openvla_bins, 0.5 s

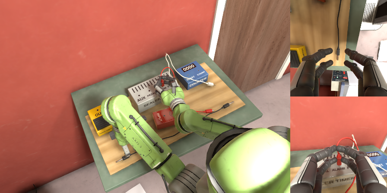R 76 -69 1056, -31 -64 70, 94 -31 14, 0, tips 18 -10 145, 18 1 141, -18 12 145, -18 -11 145. L -66 188 931, 8 60 80, 47 68 -56, 30, tips 18 23 147, 18 -23 147, -18 -22 147, -18 23 147. Base. Camera 956, -8 -60 -80

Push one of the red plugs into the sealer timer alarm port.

119 120 140 128 128 128 0 128 128 128 128 128 128 128 128 128 128 128 128 128 128 128 128 128 128 60 128 128 128 128 128 128 128 128 128 128 128 128 128 128 128
